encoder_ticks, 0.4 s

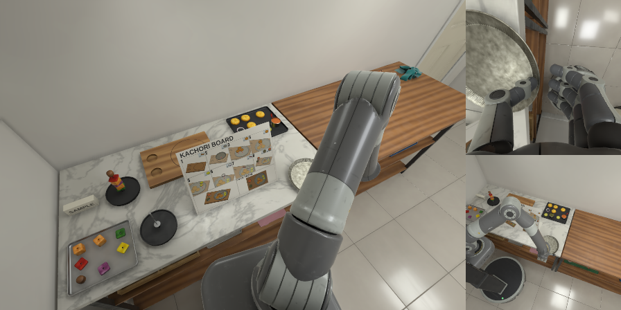R joints 42 52 -20 109 49 33 54, 362 -418 21, 16 3 -99, -97 -18 -16, 21, tips 0 -23 176, 30 21 178, 0 21 178, -30 21 178. Torso joints 880. Base. Camera 13 135 904, 61 -18 -77, -28 -96 0
2528,2638,1824,3291,2602,2427,2664,21,0,-23,176,30,21,178,0,21,178,-30,21,178,880,0,0,2048

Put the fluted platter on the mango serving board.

2743,2634,1989,3318,2750,2416,2404,20,0,-22,177,30,21,178,0,21,178,-30,21,178,880,0,0,2048
